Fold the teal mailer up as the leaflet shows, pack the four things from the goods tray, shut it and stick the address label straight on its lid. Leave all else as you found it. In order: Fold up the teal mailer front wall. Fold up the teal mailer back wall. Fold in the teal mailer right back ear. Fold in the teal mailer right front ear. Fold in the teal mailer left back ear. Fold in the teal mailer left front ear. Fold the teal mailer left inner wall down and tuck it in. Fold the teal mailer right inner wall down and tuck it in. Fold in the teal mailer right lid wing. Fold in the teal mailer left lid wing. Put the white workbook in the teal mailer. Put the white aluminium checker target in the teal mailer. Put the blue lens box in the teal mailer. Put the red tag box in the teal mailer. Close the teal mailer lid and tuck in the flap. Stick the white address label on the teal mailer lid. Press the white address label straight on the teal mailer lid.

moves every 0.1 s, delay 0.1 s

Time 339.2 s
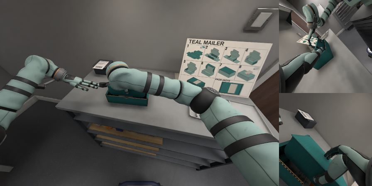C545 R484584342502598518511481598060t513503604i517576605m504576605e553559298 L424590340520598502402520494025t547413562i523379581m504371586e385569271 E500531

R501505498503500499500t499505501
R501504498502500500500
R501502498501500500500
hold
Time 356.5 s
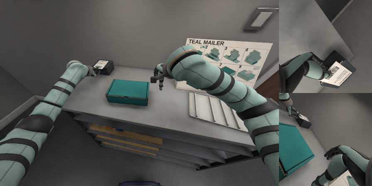C546 R521569338496598521485479597070t510493604i517576605m503576605e591561289 L424588397519501598501400501000t513467605i518458606m504457606e407579283 E500531

Rt503503500i500495500m500497500 L500497498
R500499500500498500500t503505500i500493500m500495500 L500492495t501486495
R499500502500496500500t502505500i500493500m500495500 L499486492t501487495m501505498
R498500503500495500500t501505500i500494501m500495500 L500482487499500500500
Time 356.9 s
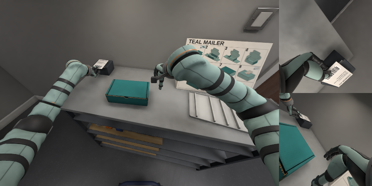C546 R521569338496598521483479596062t512497604i517571605m504572605e591561289 L424586396519501598501400501000t513466604i518458605m503457605e406579283 E500531

R497500503500494500500t500506500i500495501m500495500 L502480482498499501500
R497500503500493499500t500506500i500495500m500495500e496510500 L505482480498498502500
R497500503500492500500t500505500i500495500m500495500 L509484479497498502500
R497500504499492500500t500506500i500494500m500495500 L513487479497499502500
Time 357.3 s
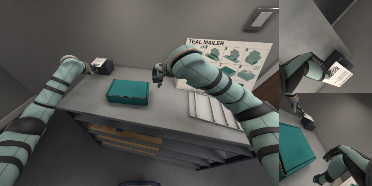C546 R519569340495598520474479594049t513504604i517564605m504567605e591564289 L426579388517504598503400504000t513466604i518458605m504458605e402579281 E500531

R497500504499493500500t500506500m500495500 L514488479497499502500
R497500503500493500500t500506500i500494500m500495500 L515490479496499502500e502502501
R497500503500493500500t500505500i500494500m500495500 L517491479496499502500
R497500504500493500500t500505500i500494500m500495500 L517493478497498502500
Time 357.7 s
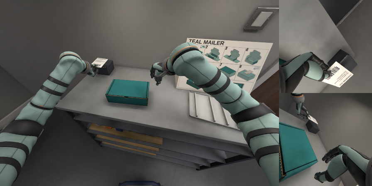C546 R518570342493598518463481591036t513510604i517558606m504560605e590566289 L432575379515510598506401509000t513466604i518458605m504458605e400579280 E500531

R497500504500493500500t500505500i500494500m500495500 L517494478497498502500
R497500503500493500500t500505500i500494500m500495500 L518497478
R497499503500492500500t500505500i500494500m500495500 L518498478498500500500
R497500504500492500500t500505500i500494500m500495500 L517498479498500500500
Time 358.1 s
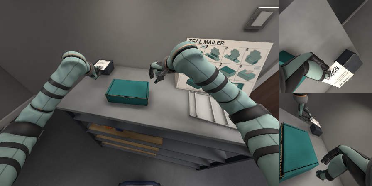C546 R516571344491598517453481586024t513516604i517550606m504554605e589567289 L439573370513514598508401512000t513466604i518458605m504458605e400579279 E500531

R497500504500493499500t500505500i500493500m500495500 L517498479
R496500504500493500500t500505500i500494500m500495500 L518499479498501500500
R496500503500493500500t500505500m500495500 L518499480e507503502
R497500503499493500500t500506500m500494500 L519499480498500500500
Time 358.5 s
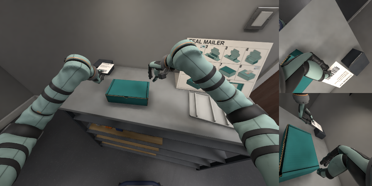C546 R514571347490598515443482580012t513522605i517543606m504548606e587568289 L446573361513516598509401515000t513466604i518458605m504458605e400580279 E500531

R497500503500493500500t500506500m500494500 L519499480
R497500504500493500500t500506500 L519499481499500500500
R497500504500493499500t500506500 L520499482498500500500
R496500504500492500500t500506500 L520499482
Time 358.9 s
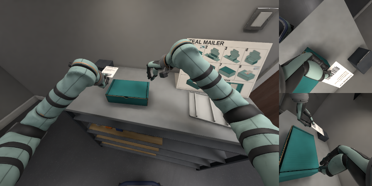C546 R513572349489599513434483574001t513528605i517542605m504542606e585569290 L455574353513518598509402517000t513466604i518458605m504458605e402581280 E500531

R496500504500492500500t500506500 L521500482
R497500503500493500500t500506500 L521500482498500501500e512501507
R497500503500493500500t500505498i500496499m500499499 L521500483
R496500504499493500500t502518492i499487494m500494496 L523500485498500500500t502487495
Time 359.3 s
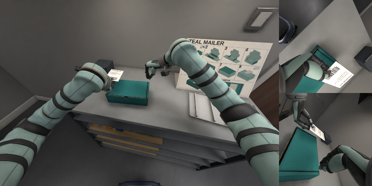C546 R511573351488599511426483565000t513534605i517543606m504542606e583569291 L464575345512520597510402519000t513466604i518458605m504458605e406580283 E500531

R496500504499493499500t503527486i498481491m501491495 L523500485
R497500503500493499500t507538474i497473483m501487492 L523501486498501500500
R497500503500493500500t507536475i497473483 L523502487
R496500504500493500500 L524504489498500500500e519501507
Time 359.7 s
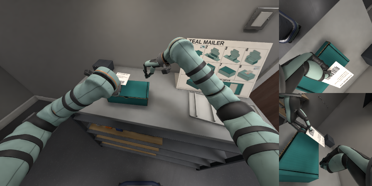C546 R509574353488599508419485557000t512540603i518539605m505539604e580568292 L474576339513522597510403521000t513466604i518458605m504458605e412578287 E500531

R496500504500493500500t507532477i497477485 L523507491498500500500
R497500503500493500500t507528481i497480487m501490494 L521508492
R497500503500494500500t506527482i497481488 L519507493499500500500
R498499502500496500500 L515505494498500500500
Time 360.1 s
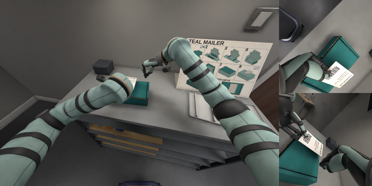C546 R507575355487599506413485548000t511540602i518538604m503539604e577568293 L484580336512524596510403523000t513466604i518458605m504458605e419578289 E500531

R499499501500497499500t507530479i497479486m502490493 L511503495
L506501497
R499498499t507530478i497479486m502489493
Rt508531477i497478485
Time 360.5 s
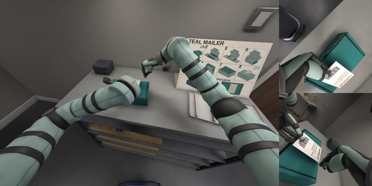C546 R507575356487599506411486544000t511541602i518537603m503539603e575567294 L488582335512525596510404524000t513466604i518458605m504458605e423578290 E500531

hold
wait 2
R496499499
R492500499 L499498499499500499500
R488501500 L499499499499500498500
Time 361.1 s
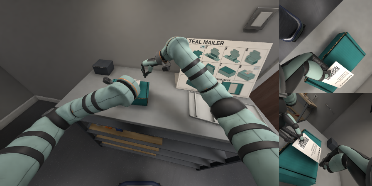C546 R506575356487599506412486544000t511542602i518537603m503539604e574567294 L488582335512526596510404524000t513466604i518458605m504458605e423578290 E500531

R486502501 L499499499499500498500
R486503501 L499499499499500498500
R486503500 L500500499499499498500
R486504500 L500500499498499499500
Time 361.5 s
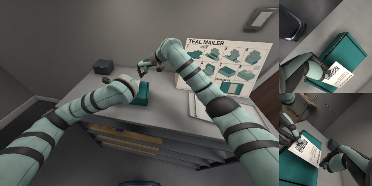C546 R501577357487599505412486545000t511542602i518537603m503539604e570567295 L488582335513527595507404526000t513466604i518458605m504458605e423579290 E500531

R487506501 L500500499498500499500
R488508500 L500501499499500498500
R489508500 L500502499499499498500
R490508500 L500502498
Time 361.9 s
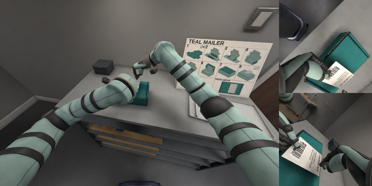C546 R495580358487599506411486544000t511542602i518537603m503539604e565568296 L488583335513529595504404529000t513466604i518458605m504458605e423579290 E500531

R492508499 L500502498
R495507499 L500502498
R497505500 L500502499
hold
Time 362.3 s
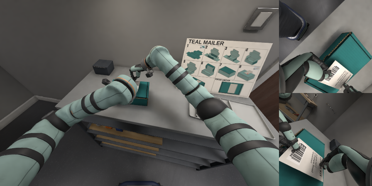C545 R491584358487599506412486545000t511542602i518537603m503539604e563570296 L488584335513530595503404529000t513467604i518458605m504460604e423580289 E500531

R499499499 Lt502486495i499509496m500501499
hold
hold
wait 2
L500499500499500500500
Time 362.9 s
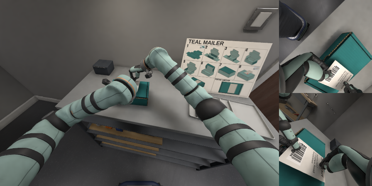C545 R490585359487599506412486544000t511542602i518537603m503539604e562570296 L488585335513530595503405530000t514467605i518459605m504461604e422581289 E500531

L500498500498500500500
L500497500498500500500
L501497500498500501500e504500501
L501496499498500501500
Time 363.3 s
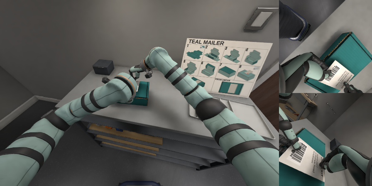C546 R490585359487599506412486545000t511542602i518537603m503539604e562570295 L488584335513533594503406533000t514467604i518458605m504459605e422579290 E500531

L500495499498500500500
hold
hold
Lm500505497
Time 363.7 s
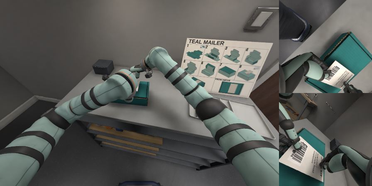C546 R490585358487599506412486545000t511542602i518537603m503539604e562570295 L488583335513536593504407535000t514466604i518458605m504458605e423578290 E500531

hold
hold
R500499499 L501498499499501501500
R500500499
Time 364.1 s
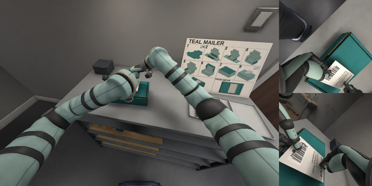C546 R490585358487599506412486545000t511542602i518537603m503539604e562570295 L488583335513536593504407535000t514466604i518458605m503458605e423578290 E500531

R500500499 L500498499499501501500
R500500499 L500498499498501502500
R500500499
hold
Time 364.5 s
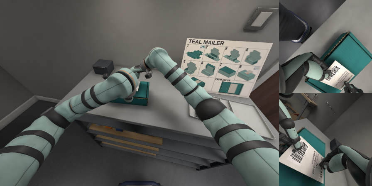C546 R490586359487599506412486544000t511542602i518537603m503539604e562570295 L488583335513538591506408538000t514466604i518458605m503458605e423576291 E500531

hold
hold
hold
R500499498
hold
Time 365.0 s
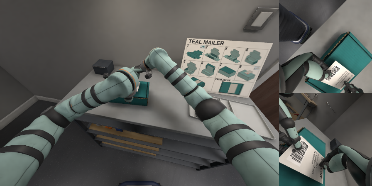C546 R490586359487599506412486545000t511542602i518537603m503539604e562570295 L488583335513539591507408538000t514466604i518458605m503458605e423576291 E500531

R500500499
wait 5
Lt501487495
hold
hold
Lt500505500i500501500m500501500
Lt501504500i500501500m500501500
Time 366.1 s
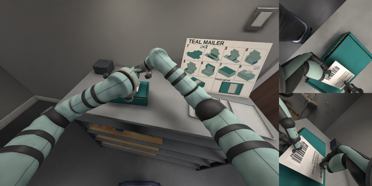C546 R490586359487599506412486545000t511542602i517537603m503539604e562570295 L488583335513539591507408538000t513466604i518458605m503458605e423576291 E500531

Lt502504500m500500499
Lt502505500i500501500
Lt500506500m500500499
Lt498507500m500500501
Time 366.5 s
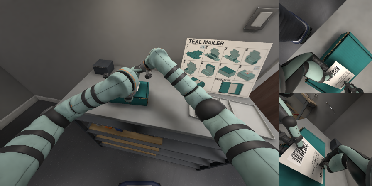C546 R490586359487599506412486545000t511542602i517537603m503539604e562570295 L488583335513539591507408538001t515472604i518458605m503458604e423576291 E500531

Lt497508500m500500501
R500499499 Lt498508500
hold
Lt499503500
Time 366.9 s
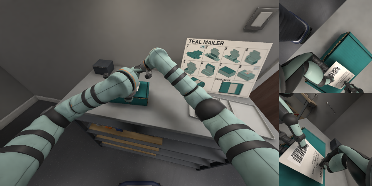C546 R490586359487599506412486545000t511542602i517537603m503539604e562570295 L488583335513539591507408538010t512481604i518459605m503458605e423576291 E500531

R500500498
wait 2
R500499499 L500498498
L500499497
L499499495t500499500
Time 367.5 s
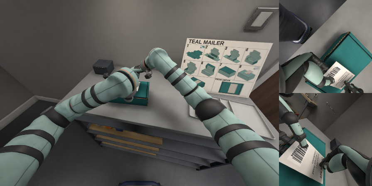C546 R490586359487599506412486545000t511542602i517537603m503539604e562570295 L488583335513539591507408538012t512483604i518459605m503458605e423576291 E500531

L499499494
R500500498 L500499494
L500500494
R501499499 L499500494
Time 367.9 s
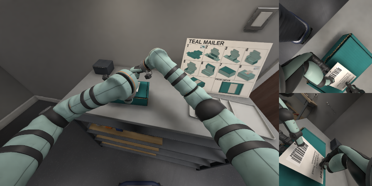C546 R490586359487599506412486545000t511542602i517537603m503539604e562570295 L488584333513538591507408538011t512482604i518459605m503458605e422576291 E500531

L499500494
L499499494
R500499498 L500498494
R500499498 L500498494t500501500
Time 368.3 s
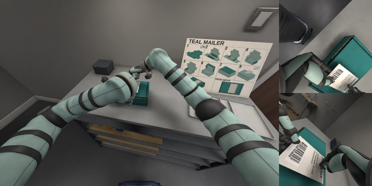C546 R490586359487599506412486545000t511542602i517537603m503539604e562570295 L487584331513538591507408538011t512482604i518459605m503458605e421576291 E500531

L500499494
R500499499 L500499494
L499498495
R500499499 L499498496
